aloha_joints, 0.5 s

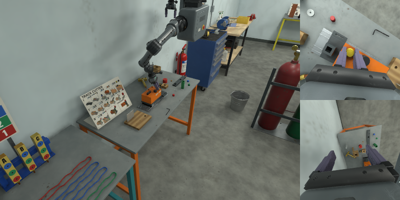R joints -14 141 48 129 -68 51 78, 340 -218 642, 0 0 -100, -100 0 0, 94. L joints -8 79 -42 111 -65 -12 131, 111 411 140, -39 -14 -91, -34 94 0, 24. Torso joints 696. Base. Camera -689 1750 1079, 46 -68 -57, -84 -55 -1
[-0.146, 1.378, -0.741, 1.945, -1.127, -0.215, 2.280, 0.26, -0.239, 2.460, 0.841, 2.247, -1.181, 0.885, 1.368, 1.00, 0.696, 0.000, 0.000, 0.000]

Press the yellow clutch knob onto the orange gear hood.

[-0.151, 1.382, -0.742, 1.952, -1.116, -0.223, 2.283, 0.42, -0.239, 2.460, 0.841, 2.247, -1.181, 0.884, 1.368, 1.00, 0.696, 0.000, 0.000, 0.000]
